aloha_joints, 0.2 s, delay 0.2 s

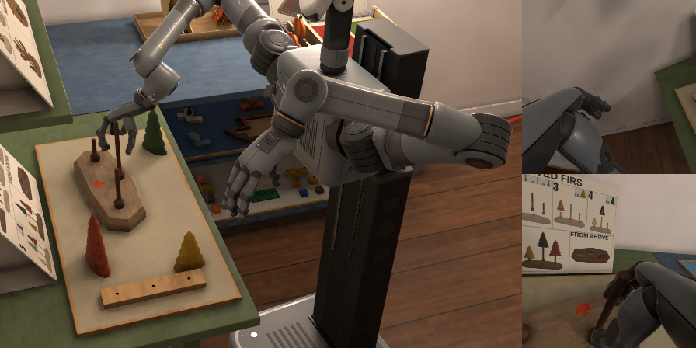R joints 96 109 -108 129 -125 50 -76, 489 -312 145, 22 26 -94, 76 -65 0, 47, tips 17 15 124, 26 78 125, 6 78 125, -13 41 66. L joints 67 130 -29 140 109 -76 59, 417 315 417, 0 0 -100, -96 -28 0, 96, tips 17 13 122, 29 -106 123, 6 -107 125, -18 -107 121. Torso joints 626. Camera 964 1304 1297, -40 -70 -59, -89 46 5
[1.161, 2.264, -0.507, 2.437, 1.904, -1.320, 1.028, 1.00, 0.017, 0.013, 0.122, 0.029, -0.106, 0.123, 0.006, -0.107, 0.125, -0.018, -0.107, 0.121, 1.683, 1.905, -1.893, 2.254, -2.187, 0.867, -1.332, 0.49, 0.017, 0.015, 0.124, 0.026, 0.078, 0.125, 0.006, 0.078, 0.125, -0.013, 0.041, 0.066, 0.626]

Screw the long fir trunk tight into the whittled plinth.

[1.163, 2.265, -0.506, 2.438, 1.905, -1.321, 1.028, 1.00, 0.017, 0.013, 0.122, 0.029, -0.106, 0.123, 0.006, -0.107, 0.125, -0.018, -0.107, 0.121, 1.605, 1.804, -1.964, 2.227, -2.381, 0.795, -1.128, 0.49, 0.017, 0.014, 0.123, 0.027, 0.078, 0.124, 0.006, 0.079, 0.124, -0.013, 0.041, 0.066, 0.626]
